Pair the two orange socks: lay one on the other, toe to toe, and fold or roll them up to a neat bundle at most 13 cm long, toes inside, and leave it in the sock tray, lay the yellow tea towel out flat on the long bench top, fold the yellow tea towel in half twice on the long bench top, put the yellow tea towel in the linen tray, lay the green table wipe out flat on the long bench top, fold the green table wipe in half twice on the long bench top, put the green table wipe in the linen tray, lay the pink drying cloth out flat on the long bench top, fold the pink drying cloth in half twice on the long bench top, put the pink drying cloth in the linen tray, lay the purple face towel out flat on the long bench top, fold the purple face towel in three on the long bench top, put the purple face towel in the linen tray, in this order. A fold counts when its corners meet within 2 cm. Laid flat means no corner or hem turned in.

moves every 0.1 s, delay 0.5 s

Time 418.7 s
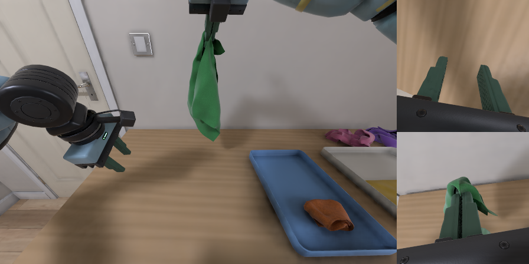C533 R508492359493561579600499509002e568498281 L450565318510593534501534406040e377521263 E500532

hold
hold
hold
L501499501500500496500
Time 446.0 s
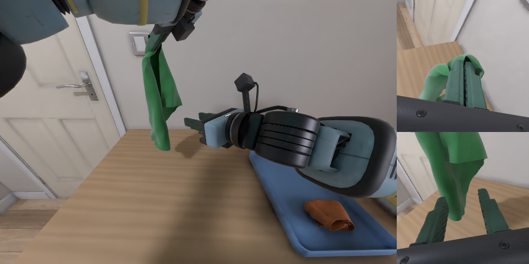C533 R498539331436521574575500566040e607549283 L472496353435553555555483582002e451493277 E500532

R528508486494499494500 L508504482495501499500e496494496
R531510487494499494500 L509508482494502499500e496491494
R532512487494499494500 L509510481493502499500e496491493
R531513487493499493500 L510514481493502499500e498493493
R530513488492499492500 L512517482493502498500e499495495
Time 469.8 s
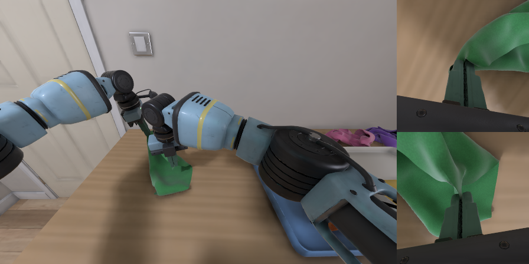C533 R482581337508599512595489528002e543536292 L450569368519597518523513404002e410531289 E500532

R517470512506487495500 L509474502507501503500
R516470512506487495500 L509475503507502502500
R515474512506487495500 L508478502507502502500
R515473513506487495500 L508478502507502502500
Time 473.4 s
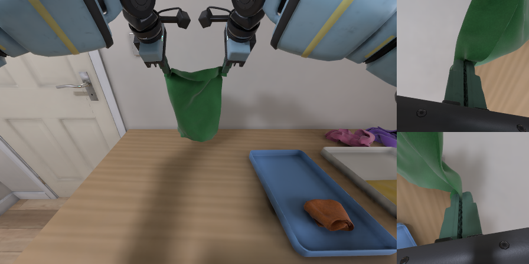C533 R524513371493570571500429570002e577506284 L475514372507570571501571429002e421503282 E500532

hold
hold
hold
R502500507 L498501507
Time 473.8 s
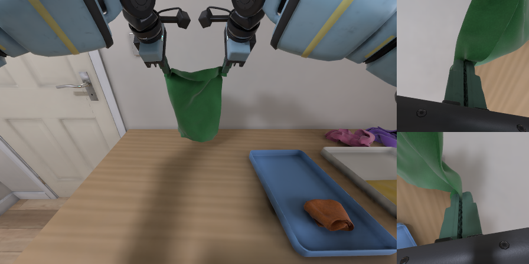C533 R524513371493570571500429570002e577506284 L475514372507570571501571429002e421503282 E500532

R504501515500500499500 L496502515
R505505522 L495506522500500501500
R505509525 L495508525
R506513523 L495513523500499501500
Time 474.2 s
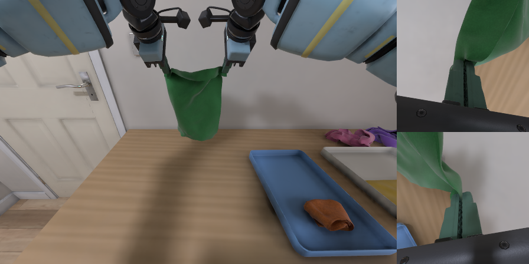C533 R524513371493570571500429570002e577506284 L475514372507570571501571429002e421503282 E500532

R504517518500501499500 L496516519
R502523511499501499500 L497523512499499501500
R500527504498500500500 L497527505498500501500e495509503
R501529501497500500500e509510503 L499530500497500500500
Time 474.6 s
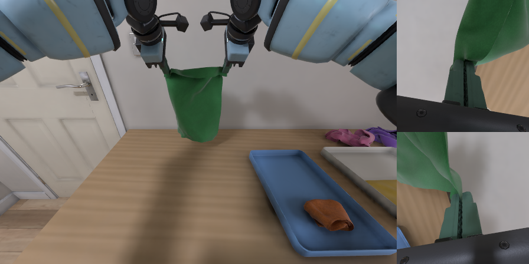C533 R526515380494571571500429571002e571508286 L473516381507571570500570429002e427506285 E500532

R501529499497500500500 L499528498497500500500
R501527493495500500500 L499527493496500500500
R502525487494501499500 L499526487494499501500
R501520480494501499500 L498521480493499501500
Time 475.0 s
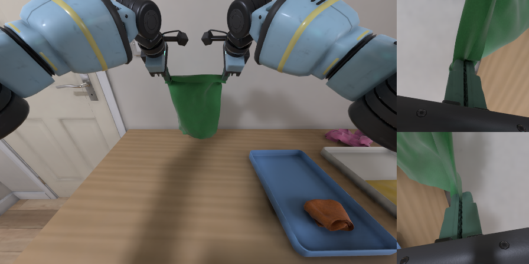C533 R527526385494572569500431572002e570513289 L472527386505572569500569428002e429510287 E500532

R501516475494501499500 L499518475494499501500
R501515473494500499500 L499515473494500501500
R501516473494500499500 L499515473494500501500e484498495
R502518475493501500500e515501497 L500516474494499500500
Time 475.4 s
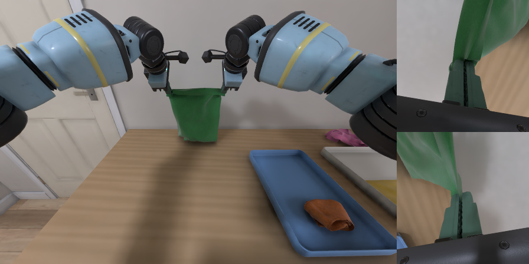C533 R527536382495576565500435576002e574517290 L472537383505576565500565424002e424514288 E500532

R502519476493501500500 L500518475493499501500
R501519476493500499500 L499519476493500501500
R501520477493500499500 L499519476493500501500
R501519477493500499500 L498519476493499501500
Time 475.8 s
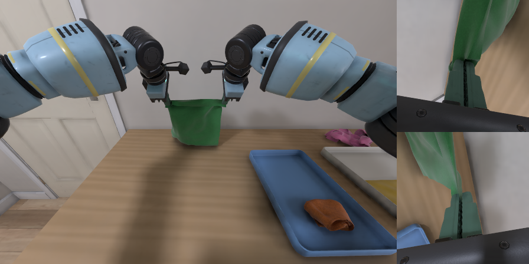C533 R527543371496581559499441581002e582519289 L472544372504581558500558419002e416515287 E500532

R500519476493501500500 L498520475493499501500
R500520476493501500500 L499520475493500501500
R500520477493500499500 L499520476493500501500e491503497
R500519476493500499500e507502498 L499520477493500500500
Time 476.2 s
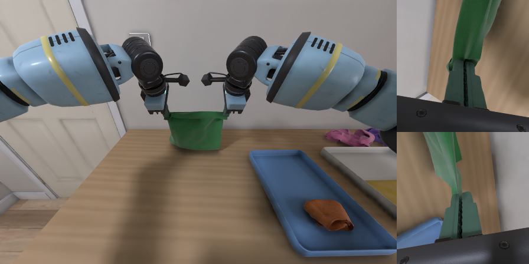C533 R527552361497586550500449586002e587521288 L472552362503586551500551414002e411516285 E500532

R500519476493500499500 L499519476493500500500
R500519476493500499500 L499519476493499501500
R500520476493500499500 L500519477493499501500
R500519476493501500500 L500519477493500501500
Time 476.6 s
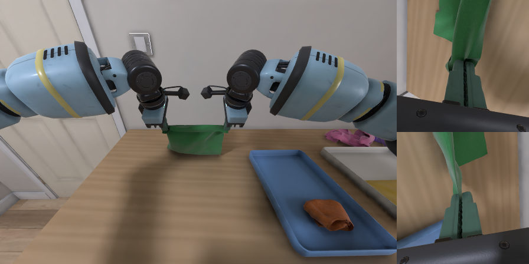C533 R527560351498591542500458591002e591524288 L472561351502591542500542409002e407518285 E500532

R500519476493501500500 L500519476493500501500
R500519476493500499500 L499519476493500501500
R500519476493500499500 L499520476493500501500e495505499
R500518475493500499500 L499520476493500501500
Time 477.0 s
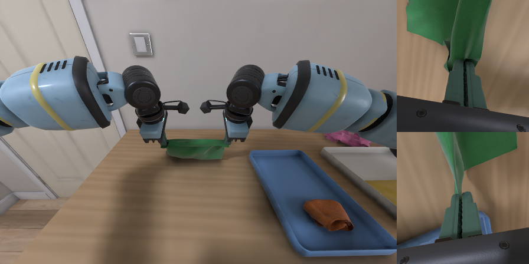C533 R527569341499594533499467594002e594526287 L471569341501594533501533406002e404521284 E500532

R500518475493500500500 L500520476493500501500
R500518476493500500500e505506499 L500519475493500500500
R500519475493500500500 L500518475492500500500e495506499
R501518474492500500500 L499517475492500500500
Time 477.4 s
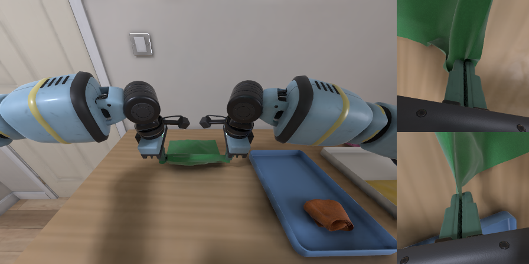C533 R527577331500597524500476597002e596530287 L471578331500597524500524403002e402524284 E500532

R501517475492500500500 L500517476492500500500
R501518475492500500500 L500519475492500500500
R501517475492500500500 L499516476492500500500
R500512480493500500500 L499511480493500501500
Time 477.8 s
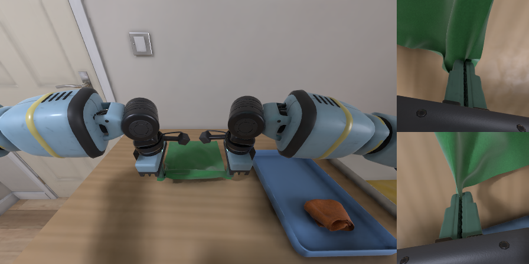C533 R527584320500599514500486599002e599533286 L471585320500599513500513401002e400526284 E500532

R500507487494500499500 L499507486494500501500
R501503494 L499504493
R500501498
hold
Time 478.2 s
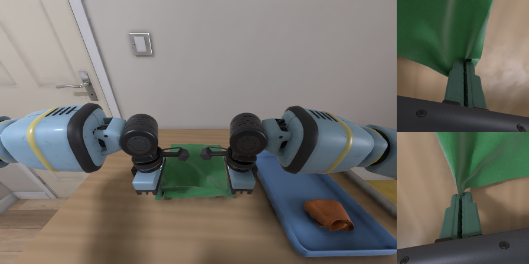C533 R527593308499600501500499600002e600538286 L471594308500600501500501400002e398530284 E500532

hold
hold
R502503499494500500500 L499503500498500500500
R503506499490500500500 L498506500496500500500
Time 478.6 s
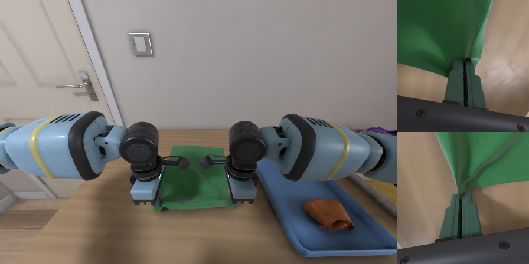C533 R527594305500600497500503600002e600539286 L471595305499600497500497400002e398532284 E500532

R502507500492500500500 L498508500e502501501
R502508502 L498508500500500501500
R502508503502500500500 L498508500503500500500
R502508505506500500500 L498509501505500500500
R501507506511500500500 L498508501506500501500
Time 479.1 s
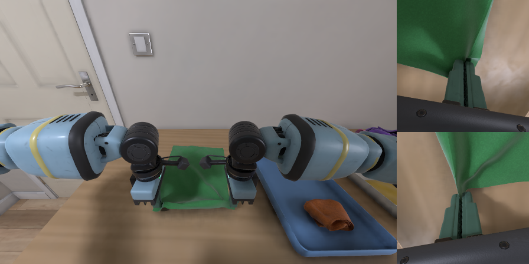C533 R527595305500600491500509600002e600541287 L471596305500600495500495400002e398533284 E500532

R501507505512500499515 L499507500505500501515
R502504501508500499508 L499504498503500501507
R502502497504500500514 L498502497502500501509
R501500496 L499501497
